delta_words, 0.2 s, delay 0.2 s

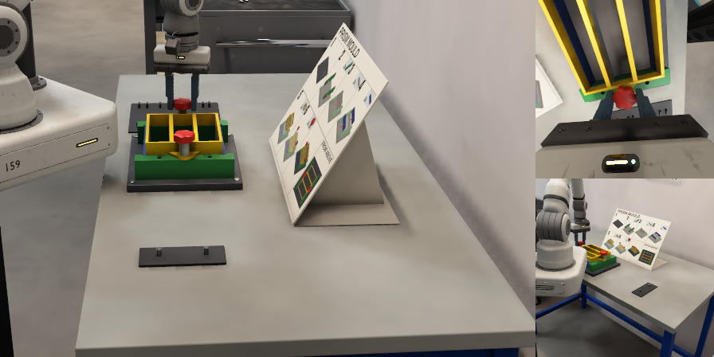R -165 595 1785, -1 100 -1, -100 -1 5, 38. Base. Camera 693, 1 39 92, 100 -2 0

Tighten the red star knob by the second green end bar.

R right 0 cw 1 open 14 B500500500
